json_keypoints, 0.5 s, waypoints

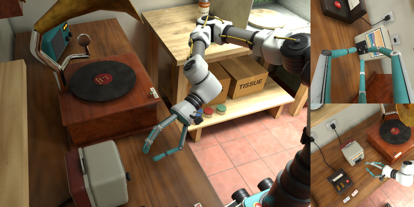R 605 -164 98, 84 32 -43, 52 -70 50, 39, tips 0 -26 199, 22 13 200, -22 13 200. Camera 782 322 794, -27 -68 -68, -93 38 0
{"arm": {"points": [503.8, -202.0, 149.5, 589.8, -143.3, 83.1, 620.3, -184.3, 112.4], "thumb": [0.0, -25.9, 199.4], "index": [22.1, 13.0, 199.7], "middle": [-22.4, 13.3, 200.0]}}

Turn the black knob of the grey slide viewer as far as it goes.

{"arm": {"points": [502.2, -202.2, 151.4, 588.2, -143.4, 84.9, 618.6, -184.3, 114.2], "thumb": [0.0, -25.8, 199.4], "index": [22.0, 12.9, 199.8], "middle": [-22.4, 13.2, 200.1]}}
